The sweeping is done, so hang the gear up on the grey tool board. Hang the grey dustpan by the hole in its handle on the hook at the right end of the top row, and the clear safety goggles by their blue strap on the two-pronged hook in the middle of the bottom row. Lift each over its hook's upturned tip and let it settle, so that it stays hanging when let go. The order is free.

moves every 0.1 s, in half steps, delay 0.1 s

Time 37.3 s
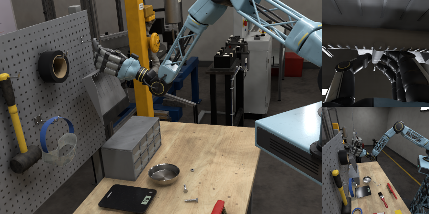C521 R429581631416453528466505406020t500479675i530515677m500522678r470515677e551523578

Rt500492500i500510500m500507500r500511501
Rt500486500i500517500m500510500r500517501
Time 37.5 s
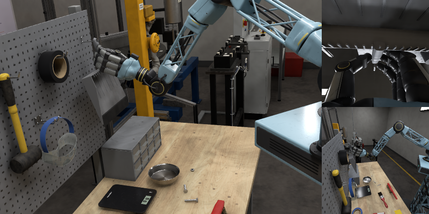C521 R429581631416453528466505406022t500478675i530517677m500523678r470517677e551523578

Rt500488501i500517501m500509501
Rt500493500i500509500m500505500
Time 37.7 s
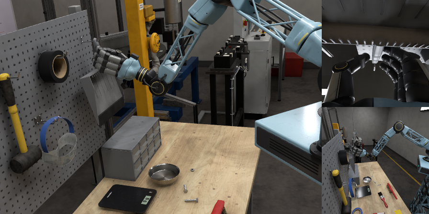C521 R429581631416453528466505406037t500470675i530528677m500530678r470528678e551523578

Rt500497500i500502500m500501500
R502500499t500497501i500501501m500502500r500502501
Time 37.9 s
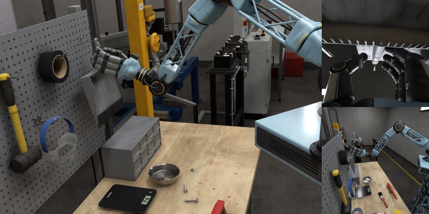C521 R429581631416453528466505406043t500466675i530534678m500533678r470532678e551523578

R517502492t500494500i500504500m500505500r500505500
R533504487t500491500i500508500m500509500r500508500
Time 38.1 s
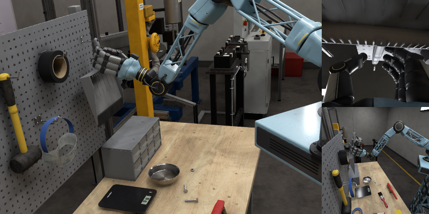C521 R430582631416453528466505406047t500464676i530535678m500534678r470534678e552523578

R558508479t500489500i500510500m500511500r500510500e519478499
R579514473t500489500i500511500m500511500r500511500e525474499
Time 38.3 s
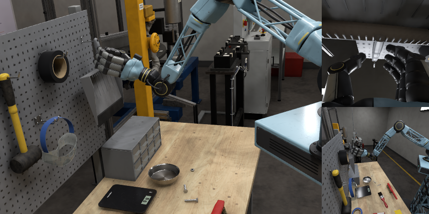C521 R435582629416454528466504406059t500458675i530540678m500541678r470540678e554521578

R593516467t500488500i500511500m500511500r500512500e532472503
R598516464t500488500i500512500m500511500r500512500e536476506
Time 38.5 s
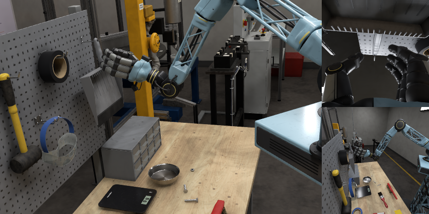C521 R445584625416454528466504406072t500451676i530547678m500547678r470547678e557517578

R593514467t500488500i500512500m500512500r500512500e531480507
R583514472t500490500i500510500m500510500r500510500
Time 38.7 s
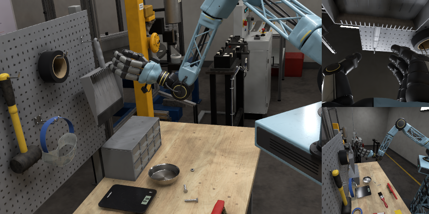C521 R455586622416454528466504406087t500444676i530555678m500554678r470555678e561515579

R561512478t500493500r500506500e534498518
R539508486e540506526
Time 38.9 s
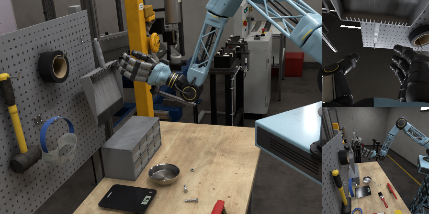C521 R460587619416454528466504406095t500440676i530559678m500559678r470559678e562514579

R521502494e528508519
hold
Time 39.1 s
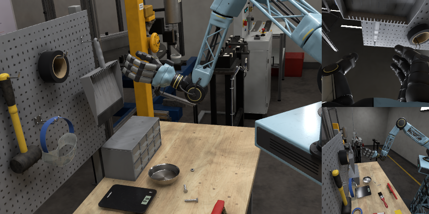C521 R464588618416454528466504406099t500438676i530560678m500560678r470560678e567514582

hold
hold
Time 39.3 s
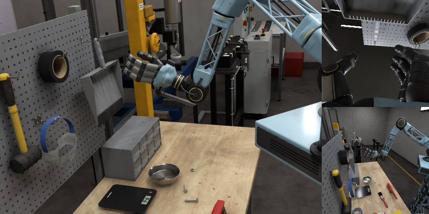C521 R464588618416454528466505406099t500438676i530560678m500560678r470560678e568515582

hold
hold
